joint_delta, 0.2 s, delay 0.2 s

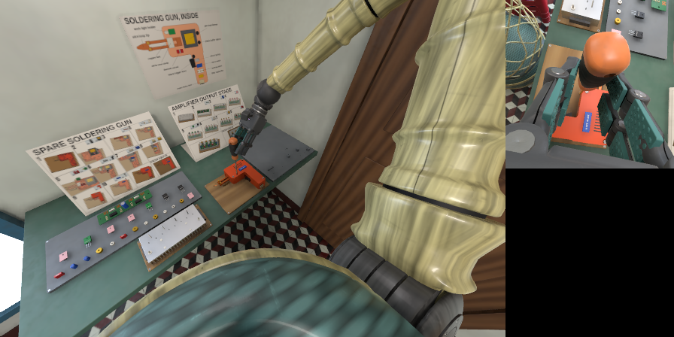R joints 152 30 4 117 11 -48 64, 610 -217 1022, -12 61 -78, 98 19 -1, 33. Torso joints 606. Base. Head -27 47. Camera 123 -38 1454, 61 -30 -73, -45 -89 0

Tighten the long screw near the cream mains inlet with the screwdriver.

R425478566403355285319467 B500500500 E501500
